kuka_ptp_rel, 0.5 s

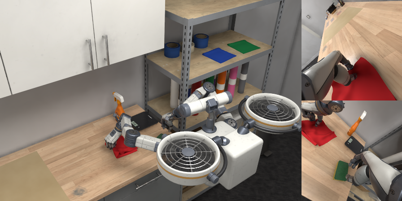R joints 116 13 -87 120 80 -94 103, 344 52 1040, 1 0 -100, 100 8 1, 27, tips 15 26 124, 24 68 125, 6 68 125, -10 41 66, -21 39 60. L joints 105 45 -116 76 71 -94 119, 511 368 925, 1 -1 -100, -1 -100 1, 2, tips 15 -28 123, 19 -45 124, 7 -44 124, -10 -41 58, -21 -40 52. Torso joints 529. Camera -921 1076 2326, 68 -48 -55, -58 -81 0

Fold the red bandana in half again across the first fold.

R: PTP_REL {A1 0.03, A2 0.03, A3 0.03, A4 0.10, A5 0.02, A6 -0.03, A7 0.08}
R: GRIP(26.9)
L: PTP_REL {A1 2.04, A2 0.74, A3 0.82, A4 -0.40, A5 0.14, A6 -1.76, A7 -2.37}
L: GRIP(0.6)
L: SET_ring({ring_x -0.8, ring_y -2.1, ring_z -1.8})
L: SET_little({little_x -0.4, little_y -1.3, little_z -1.1})
